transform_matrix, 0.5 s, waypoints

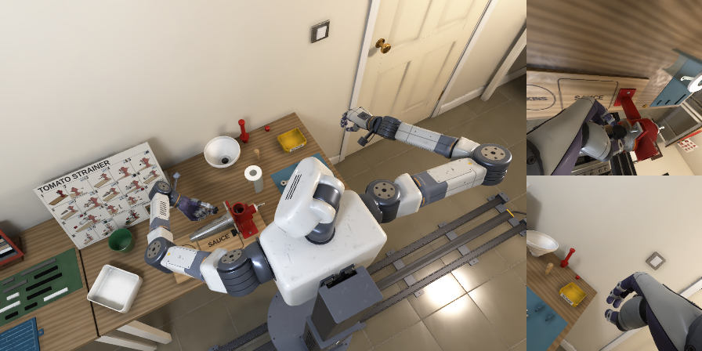R 476 -398 1124, 37 8 -93, 91 19 38, 8, tips 15 35 125, 23 59 125, 6 59 125, -10 40 66, -22 39 60. L 465 223 970, -63 -78 5, 9 0 100, 11, tips 15 -28 124, 15 -64 126, 6 -45 63, -10 -43 55, -22 -42 51. Base. Camera -215 212 2270, 48 -16 -86, -43 -90 -7
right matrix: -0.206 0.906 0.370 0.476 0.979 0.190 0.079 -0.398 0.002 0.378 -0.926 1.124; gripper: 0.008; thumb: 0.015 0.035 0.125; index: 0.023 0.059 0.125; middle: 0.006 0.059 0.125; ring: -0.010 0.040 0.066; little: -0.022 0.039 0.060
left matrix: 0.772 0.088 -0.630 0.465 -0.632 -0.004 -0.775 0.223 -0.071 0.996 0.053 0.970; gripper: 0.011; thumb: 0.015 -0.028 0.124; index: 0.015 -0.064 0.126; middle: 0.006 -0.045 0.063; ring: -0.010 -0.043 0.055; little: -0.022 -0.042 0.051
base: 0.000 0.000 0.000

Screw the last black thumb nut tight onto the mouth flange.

right matrix: -0.206 0.906 0.370 0.476 0.979 0.190 0.080 -0.397 0.002 0.378 -0.926 1.124; gripper: 0.009; thumb: 0.016 0.035 0.125; index: 0.024 0.059 0.125; little: -0.021 0.039 0.060
left matrix: 0.771 0.086 -0.631 0.465 -0.633 -0.005 -0.774 0.218 -0.070 0.996 0.050 0.970; gripper: 0.000; thumb: 0.017 -0.046 0.118; index: 0.019 -0.046 0.120; ring: -0.010 -0.044 0.055; little: -0.022 -0.041 0.051
base: 0.000 0.000 0.001
